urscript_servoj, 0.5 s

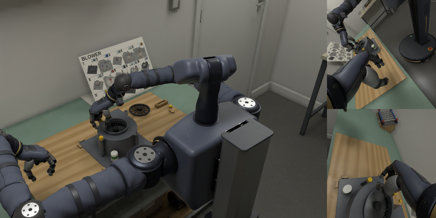R joints 92 11 -87 89 79 -58 22, 515 133 165, -1 1 -100, 50 86 0, 9, tips 15 29 124, 15 64 126, 6 44 74, -10 41 64, -21 39 59. L joints 97 91 -88 96 128 -95 -82, 371 443 186, 0 0 -100, 3 100 0, 40, tips 15 -19 124, 24 -74 125, 6 -75 125, -10 -41 66, -22 -39 60. Torso joints 631. Base. Camera -538 648 1050, 64 -52 -57, -62 -79 2
servoj([1.6020, 0.1852, -1.5235, 1.5566, 1.3817, -1.0082, 0.3921]) # right
rq_move(230) # right
set_thumb([0.015, 0.029, 0.124]) # right
set_index([0.015, 0.064, 0.126]) # right
set_middle([0.006, 0.044, 0.074]) # right
set_ring([-0.010, 0.041, 0.064]) # right
set_little([-0.021, 0.039, 0.059]) # right
servoj([1.6900, 1.5923, -1.5356, 1.6827, 2.2338, -1.6578, -1.4328]) # left
rq_move(149) # left
set_thumb([0.015, -0.019, 0.124]) # left
set_index([0.024, -0.074, 0.125]) # left
set_middle([0.006, -0.075, 0.125]) # left
set_ring([-0.010, -0.041, 0.066]) # left
set_little([-0.022, -0.039, 0.060]) # left
set_torso([0.631])
set_base([0.000, 0.000, 0.0000])

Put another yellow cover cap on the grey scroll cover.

servoj([1.5900, 0.2093, -1.5212, 1.3496, 1.3405, -1.0141, 0.5277]) # right
rq_move(217) # right
set_thumb([0.014, 0.027, 0.124]) # right
set_index([0.015, 0.067, 0.126]) # right
set_ring([-0.010, 0.041, 0.066]) # right
set_little([-0.022, 0.039, 0.060]) # right
servoj([1.6934, 1.5918, -1.5353, 1.6816, 2.2345, -1.6609, -1.4310]) # left
set_ring([-0.010, -0.041, 0.065]) # left
set_little([-0.021, -0.039, 0.060]) # left
set_torso([0.629])
set_base([0.000, 0.000, 0.0001])
